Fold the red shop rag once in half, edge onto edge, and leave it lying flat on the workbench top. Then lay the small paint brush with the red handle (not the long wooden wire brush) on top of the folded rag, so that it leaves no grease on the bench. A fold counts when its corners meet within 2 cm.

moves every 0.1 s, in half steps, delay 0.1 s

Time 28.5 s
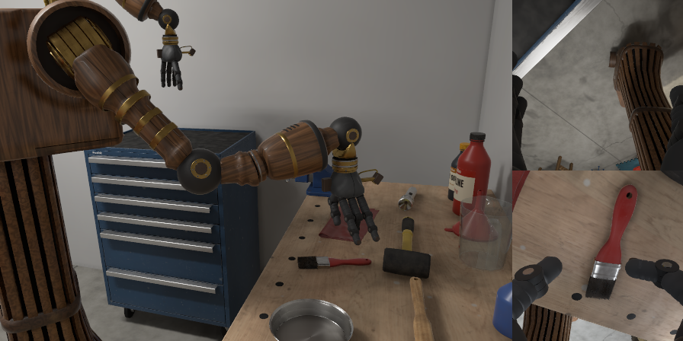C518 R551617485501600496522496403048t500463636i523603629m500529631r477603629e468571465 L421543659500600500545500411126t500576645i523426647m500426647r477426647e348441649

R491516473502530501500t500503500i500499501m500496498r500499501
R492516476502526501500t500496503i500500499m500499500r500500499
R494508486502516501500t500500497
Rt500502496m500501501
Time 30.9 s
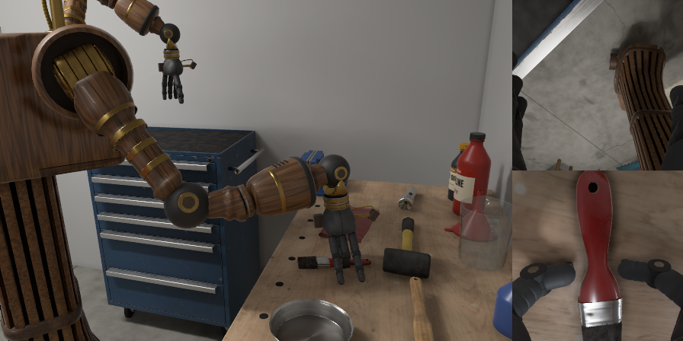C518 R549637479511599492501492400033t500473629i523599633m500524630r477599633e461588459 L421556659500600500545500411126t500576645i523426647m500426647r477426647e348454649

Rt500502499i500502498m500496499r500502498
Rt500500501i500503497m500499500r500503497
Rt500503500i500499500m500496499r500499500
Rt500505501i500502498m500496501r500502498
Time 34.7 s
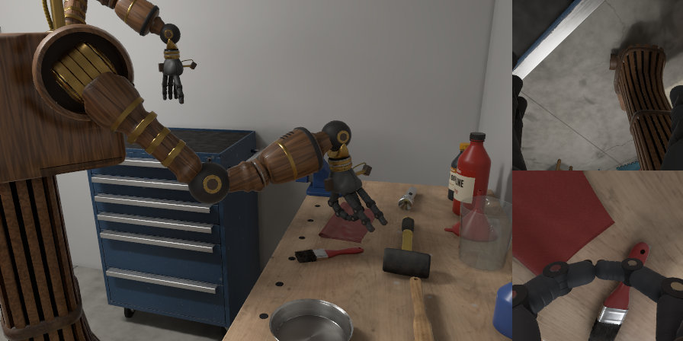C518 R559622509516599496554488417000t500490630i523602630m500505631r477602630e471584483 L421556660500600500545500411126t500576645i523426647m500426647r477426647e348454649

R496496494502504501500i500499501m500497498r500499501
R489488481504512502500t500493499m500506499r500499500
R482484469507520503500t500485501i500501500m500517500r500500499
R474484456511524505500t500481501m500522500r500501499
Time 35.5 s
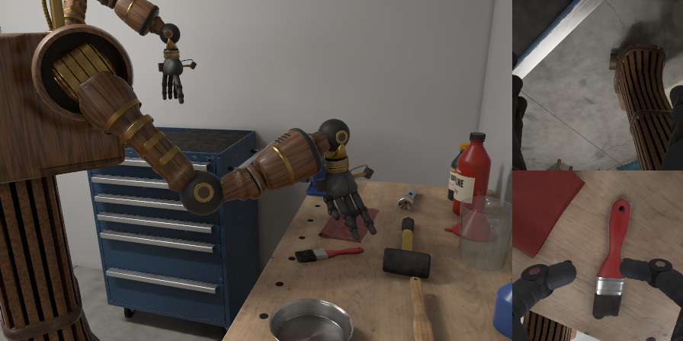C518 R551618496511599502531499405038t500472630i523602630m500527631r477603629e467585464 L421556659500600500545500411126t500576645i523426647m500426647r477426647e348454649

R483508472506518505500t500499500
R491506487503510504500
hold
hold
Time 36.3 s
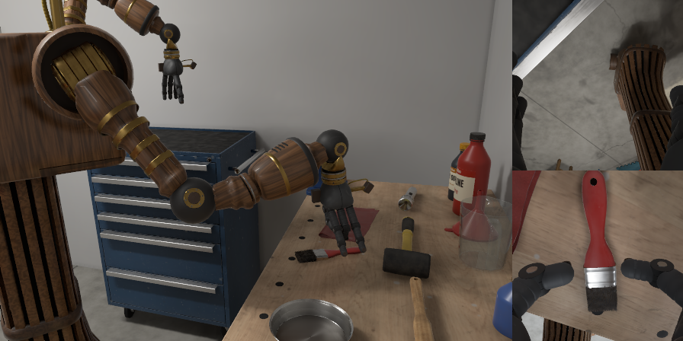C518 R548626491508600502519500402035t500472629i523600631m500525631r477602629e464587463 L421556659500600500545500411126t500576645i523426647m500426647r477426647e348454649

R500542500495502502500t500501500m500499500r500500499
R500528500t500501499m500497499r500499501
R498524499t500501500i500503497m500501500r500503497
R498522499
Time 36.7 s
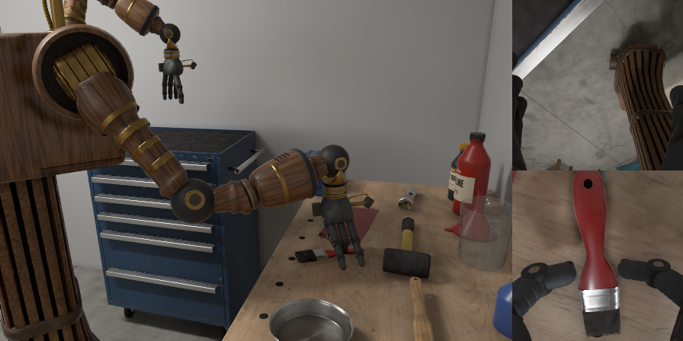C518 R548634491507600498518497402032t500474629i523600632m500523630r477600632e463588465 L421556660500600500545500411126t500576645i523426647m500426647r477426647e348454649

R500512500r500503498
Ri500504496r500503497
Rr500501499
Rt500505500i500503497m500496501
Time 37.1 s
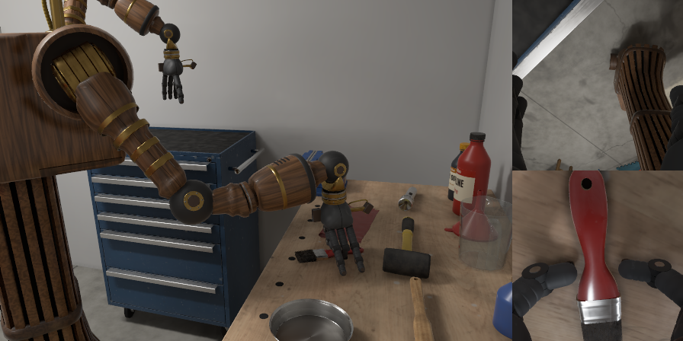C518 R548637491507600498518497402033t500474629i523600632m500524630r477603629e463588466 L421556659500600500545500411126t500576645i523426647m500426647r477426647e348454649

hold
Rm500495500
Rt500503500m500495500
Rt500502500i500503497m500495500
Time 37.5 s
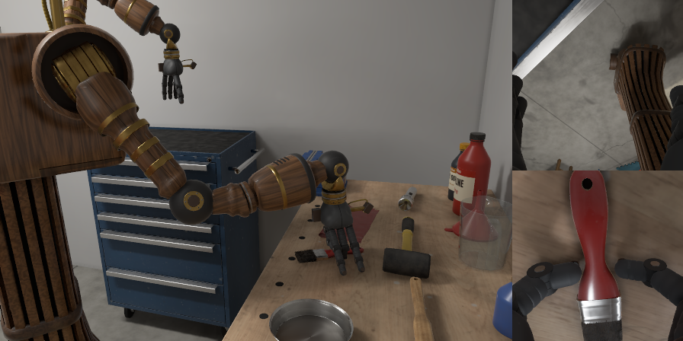C518 R548637491507600498518497402024t500478629i523600632m500520631r477602629e463588466 L421556659500600500545500411126t500576645i523426647m500426647r477426647e348454649

Rt500502500m500495500
Rt500503500m500495500
Rt500504500m500495500
Rt500500499m500498499
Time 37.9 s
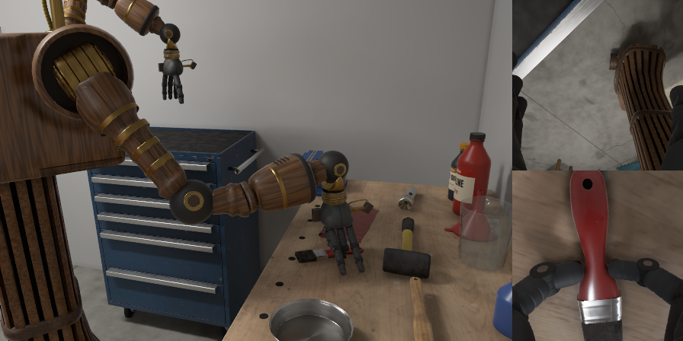C518 R548637491507600498518497402018t500480630i523599632m500515631r477602629e463588466 L421556659500600500545500411126t500576645i523426647m500426647r477426647e348454649

Rt500502498i500501499m500495497r500497503
Rt500503497i500497502m500494496r500494505
Ri500495504r500494505
R500496500t500504498i500495504m500493497r500494505
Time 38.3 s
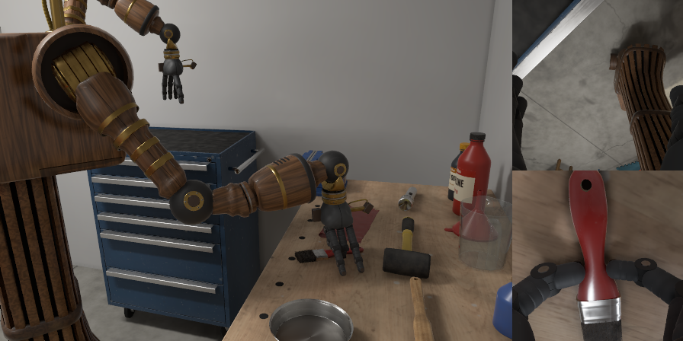C518 R548637491507600498518497402016t500481629i523594637m500515631r477598633e463588466 L421556659500600500545500411126t500576645i523426647m500426647r477426647e348454649

R500488500i500497502r500494505
R500480500i500498502m500492496r500494505
R498478499t500504498i500498501r500494504
R500476500i500498501
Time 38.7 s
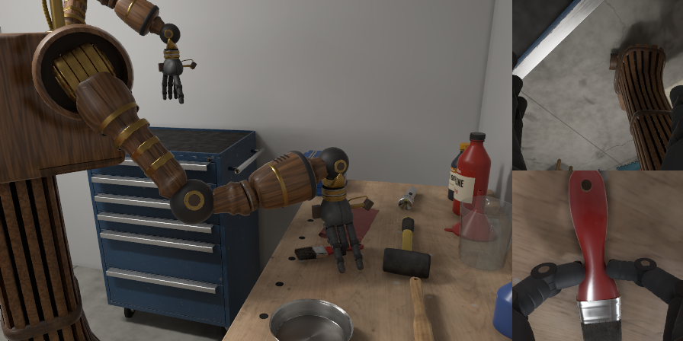C518 R548634491507600498518497402016t500481629i523591639m500514631r477592638e464588465 L421556659500600500545500411126t500576645i523426647m500426647r477426647e348454649

R500470500
R500474500
R500486500
hold
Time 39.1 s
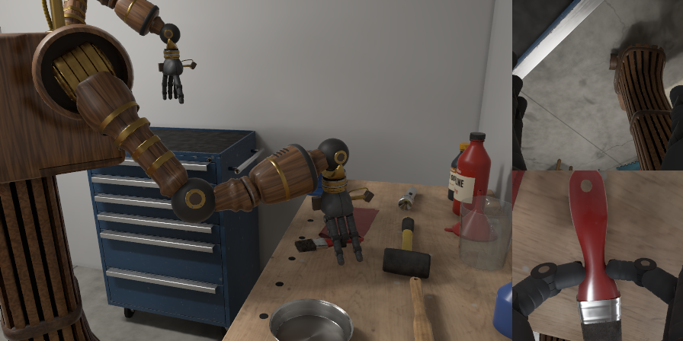C518 R548629491507600498518497402016t500481629i523584643m500514631r477585643e464587464 L421556659500600500545500411126t500576645i523426647m500426647r477426647e348454649

hold
hold
R505484518493492497500
R511468537486482493500
R518466551486474491500
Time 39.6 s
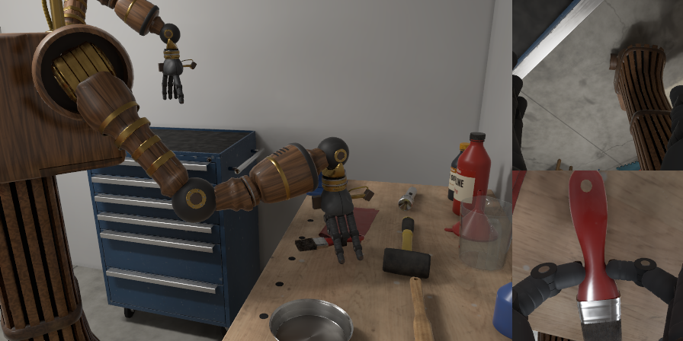C518 R549626493509599495523493403016t500481629i523584643m500514631r477585643e466587470 L421556659500600500545500411126t500576645i523426647m500426647r477426647e348454649

R519474556488470492500
R520484559493468497500
R522490560496464498500
R522494560501462498500
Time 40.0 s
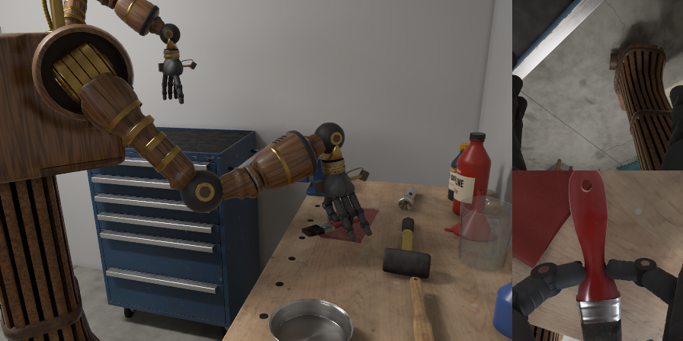C518 R554621506514599491544485411016t500481629i523584643m500514631r477585643e469586483 L421556660500600500545500411126t500576645i523426647m500426647r477426647e348454649

R522498560500464500500
R526502566500464500500
R529506574500464500500
R530510579501464498500
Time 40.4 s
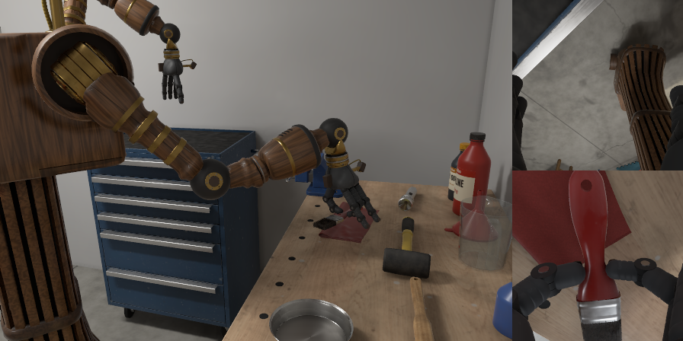C518 R560622520516599495567485428016t500481629i523584643m500514631r477585643e473581495 L421556659500600500545500411126t500576645i523426647m500426647r477426647e348454649

R531512582501464498500
R529516578500466500500
R526518570500468500500
R518526546501476498500
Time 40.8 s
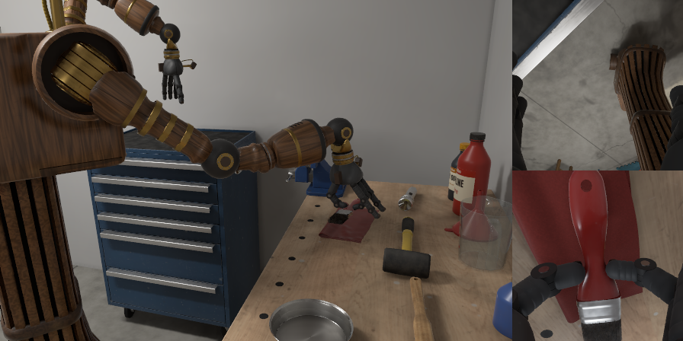C518 R567625538517599500584485448016t500481629i523584643m500514631r477585643e479570507 L421556659500600500545500411126t500576645i523426647m500426647r477426647e348454649

R508534524501488498500
R504538506501494498500
R500536500
R499524497
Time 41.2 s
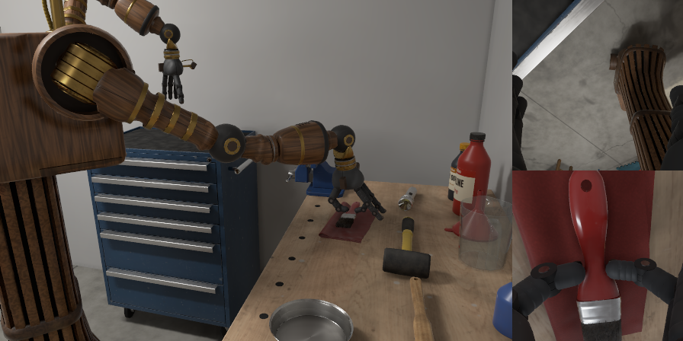C518 R569633542517598501589485457016t500481629i523584643m500514631r477585643e480566510 L421556660500600500545500411126t500576645i523426647m500426647r477426647e348454649

R500510500
R500502500
hold
hold
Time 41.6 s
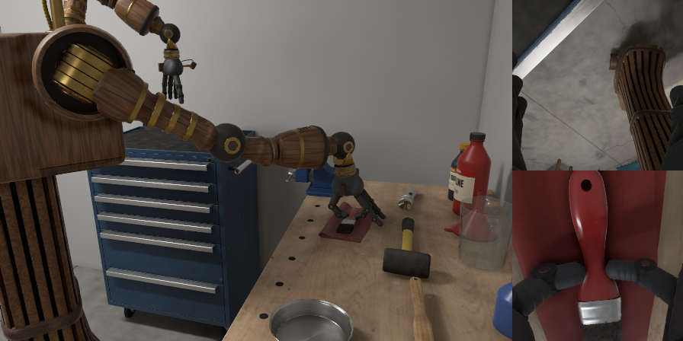C518 R569635542518598501589485457016t500481629i523584643m500514631r477585643e480566510 L421556659500600500545500411126t500576645i523426647m500426647r477426647e348454649

hold
hold
hold
R498498499
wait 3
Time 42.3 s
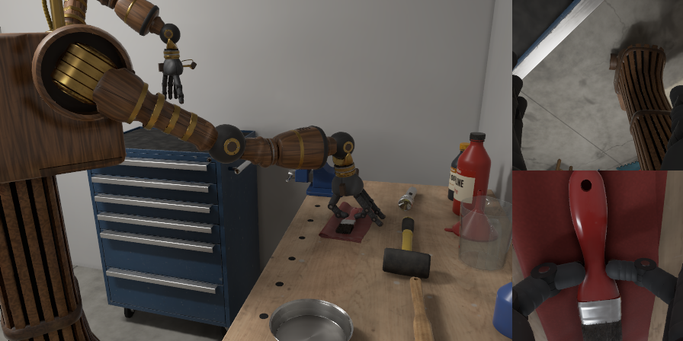C518 R569635542518598501589485457016t500481629i523584643m500514631r477585643e480567509 L421556659500600500545500411126t500576645i523426647m500426647r477426647e348454649

Ri500503498m500493496r500503498
Rt500501499i500511492m500498498r500511493
Rt500498500i500517487m500504499r500516488
Rt500497501i500516489m500507500
Rt500497500r500509493
Ri500506495
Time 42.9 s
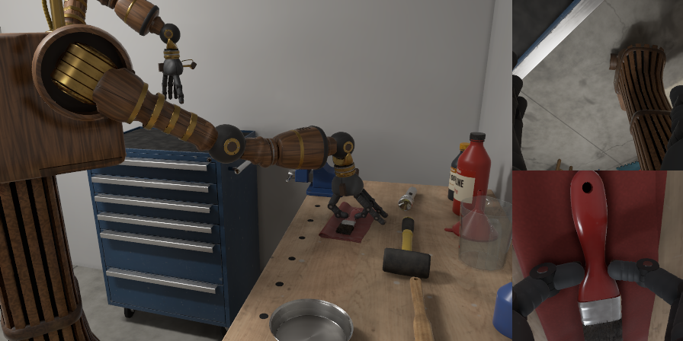C518 R569635542518598501589485457020t500480629i523594636m500517630r477595636e480567509 L421556659500600500545500411126t500576645i523426647m500426647r477426647e348454649

Ri500505495r500504497
Rr500504496
R500488500t500492501m500507500
R500468500t500487504m500515506r500503497
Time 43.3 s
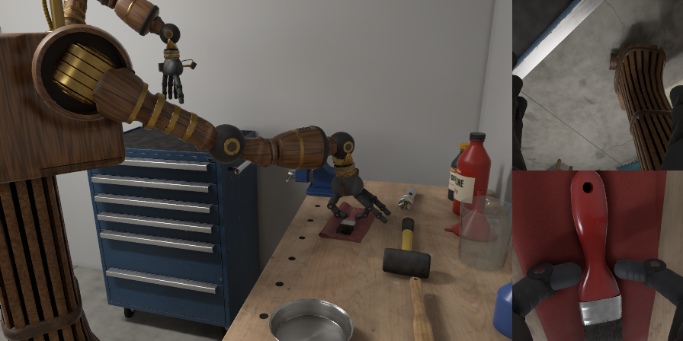C518 R569635542518598501589485457026t500478628i523602630m500521631r477600631e480567509 L421556659500600500545500411126t500576645i523426647m500426647r477426647e348454649

R498452499t500485508i500501500m500516508
R494446499
R486440502m500505503
R477432507
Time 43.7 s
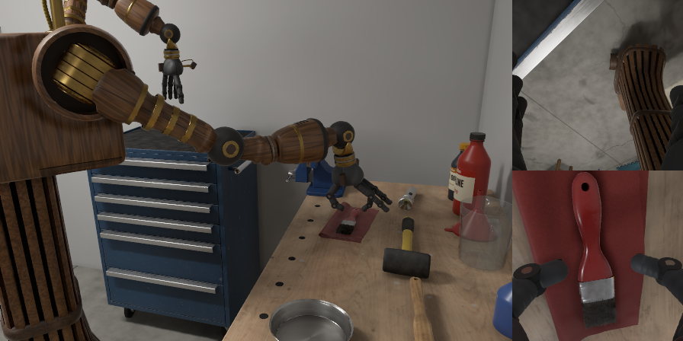C518 R568625542518598502589484457057t500463635i523603628m500537638r477602629e478570508 L421556659500600500545500411126t500576645i523426647m500426647r477426647e348454649

R465428512t500499500
R457426515
R460432514
R469448509t500499500
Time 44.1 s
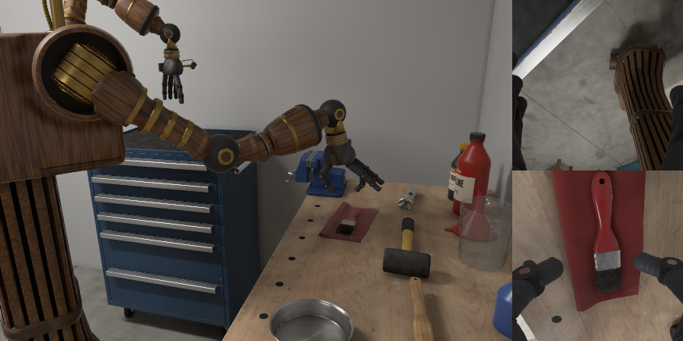C518 R561609545518598502589484457059t500461637i523603629m500538639r477602629e474574510 L421556659500600500545500411126t500576645i523426647m500426647r477426647e348454649

R482468505
R493488501
hold
R500500500
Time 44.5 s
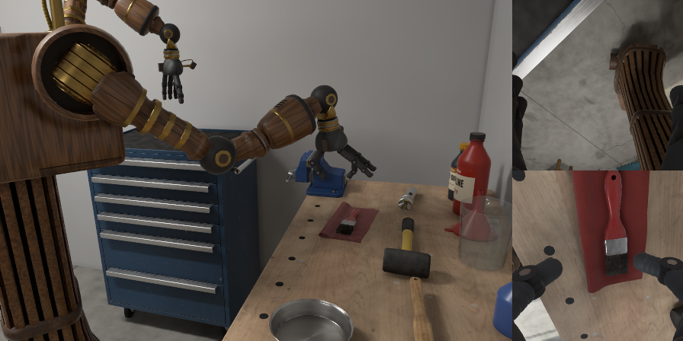C518 R557603546518598502589484457060t500460637i523603629m500538639r477602629e474574511 L421556659500600500545500411126t500576645i523426647m500426647r477426647e348454649

hold
hold
hold
hold
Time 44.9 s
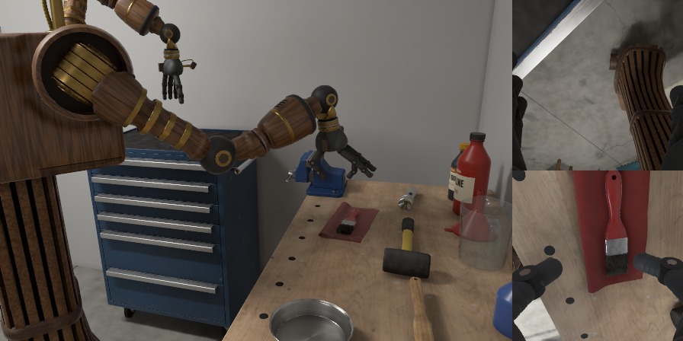C518 R557603546518598501589485457060t500460637i523603629m500538639r477602629e474574511 L421556659500600500545500411126t500576645i523426647m500426647r477426647e348454649

hold
hold
hold
hold
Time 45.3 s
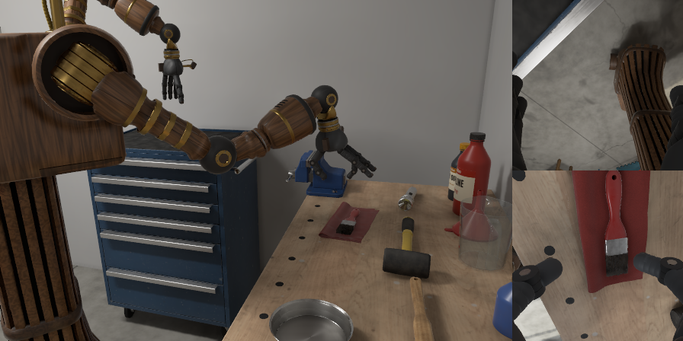C518 R557603546518598501589485457060t500460637i523603629m500538639r477602629e474574511 L421556659500600500545500411126t500576645i523426647m500426647r477426647e348454649

done
